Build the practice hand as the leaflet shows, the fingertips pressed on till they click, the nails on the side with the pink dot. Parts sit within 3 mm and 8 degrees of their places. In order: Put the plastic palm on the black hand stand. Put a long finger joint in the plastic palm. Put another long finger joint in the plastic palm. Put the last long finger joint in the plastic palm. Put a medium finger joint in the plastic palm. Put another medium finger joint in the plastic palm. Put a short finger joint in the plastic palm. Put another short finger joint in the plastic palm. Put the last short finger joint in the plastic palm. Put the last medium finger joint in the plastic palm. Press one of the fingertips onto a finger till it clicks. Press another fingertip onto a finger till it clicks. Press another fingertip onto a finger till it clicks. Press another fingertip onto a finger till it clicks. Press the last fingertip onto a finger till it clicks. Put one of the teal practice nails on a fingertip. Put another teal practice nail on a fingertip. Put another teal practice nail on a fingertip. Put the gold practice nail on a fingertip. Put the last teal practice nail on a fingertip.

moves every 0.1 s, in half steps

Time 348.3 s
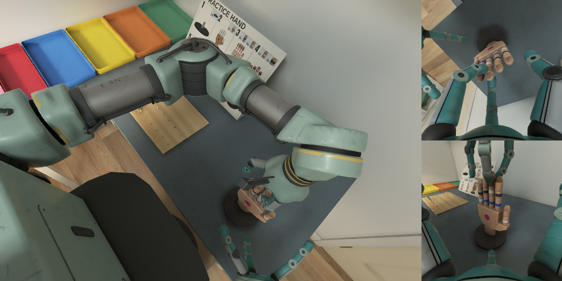C562 R541628258515500599586550487142t500391627i596555629m404555629e515633132 L544613279500600500433500575051t500569647i514492648m487493648e496569328

hold
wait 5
L496500500
L498502500
L498502500
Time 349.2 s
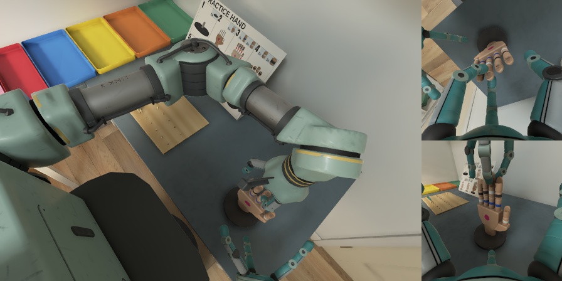C562 R541628258515500599586550487142t500391627i596555629m404555629e515633132 L544614279500600500433500575051t500569647i514492648m487493648e496569328

L498500500
L496500500
L496500500
L496500502
hold
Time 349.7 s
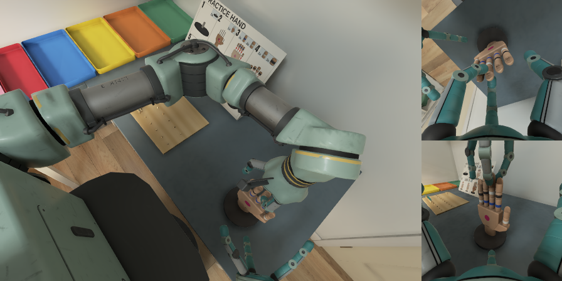C562 R541628258515500599586550487142t500391627i596555629m404555629e515633132 L544614279500600500433500575051t500569647i514492648m487493648e496569328

hold
hold
Li504498499m496498499
hold
hold
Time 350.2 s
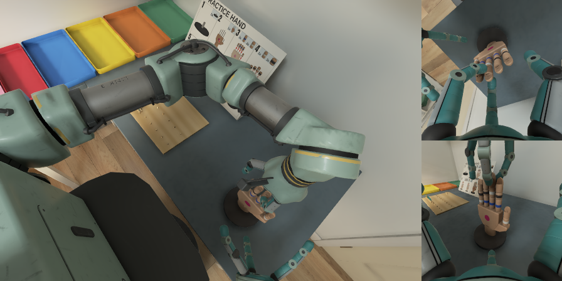C562 R541628258515500599586550487142t500391627i596555629m404555629e515633132 L544615279500600500433500575055t500569647i517491647m484491647e495569328

Li504497499m496498499
Li506496500m495497500
Li505497500m495497500
Li505497500m494496500
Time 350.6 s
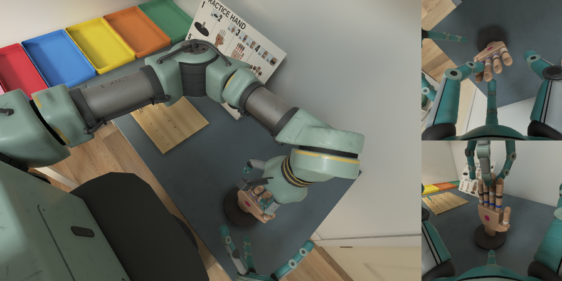C562 R541628258515500599586550487142t500391627i596555629m404555629e515633132 L544615279500600500433500575063t500569647i522487647m479489647e495570328

Li505497500m495496500
Li505497499m494496500
hold
hold
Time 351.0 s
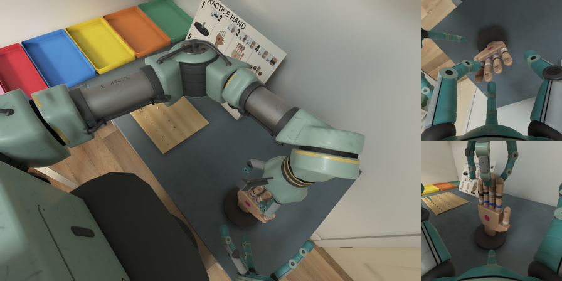C562 R541628258515500599586550487142t500391627i596555629m404555629e515633132 L544615279500600500433500575072t500569647i527484646m473484647e495569328

Li501499500
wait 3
L494500502500498498500
L492502506498496498500
L487504511498494500500
